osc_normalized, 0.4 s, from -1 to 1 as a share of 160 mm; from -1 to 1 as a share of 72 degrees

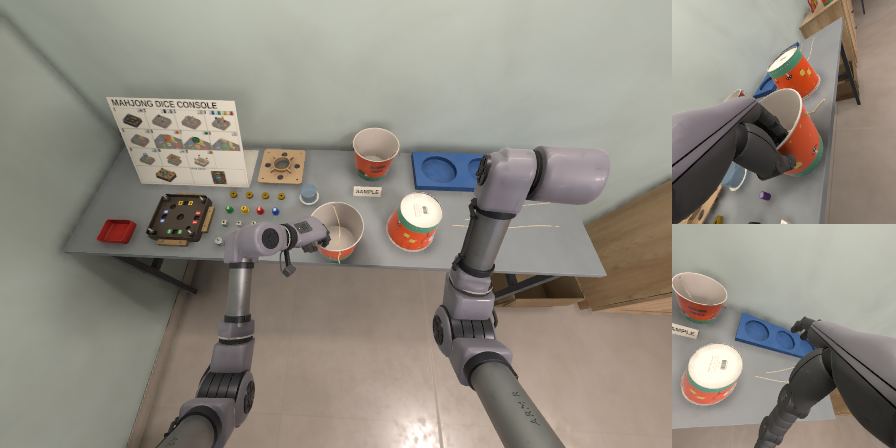R 540 -330 1136, 0 0 -100, 90 -43 0, 96, tips 15 -37 107, 29 132 104, 5 133 105, -19 133 102, -45 125 81. L 514 51 915, 8 -11 -99, -57 81 -13, 9, tips 15 -33 124, 22 -59 125, 5 -56 125, -12 -56 122, -30 -57 110. Base. Head 0 62. Camera 224 0 1596, 47 0 -88, 0 -100 0

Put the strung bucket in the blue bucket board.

[0.000, 0.000, 0.000, 0.000, 0.000, 0.000, -1.00, 0.000, 0.000, 0.000, 0.000, 0.000, 0.000, 0.000, 0.000, 0.000, 0.000, 0.000, 0.000, 0.000, 0.000, 0.000, 0.000, 0.000, 0.000, 0.000, 0.000, 0.000, 1.00, 0.000, -0.029, 0.000, -0.003, 0.038, 0.001, 0.000, 0.019, 0.000, 0.002, 0.016, 0.000, 0.002, 0.009, 0.000, 0.000, 0.000, 0.000, 0.000, 0.000]
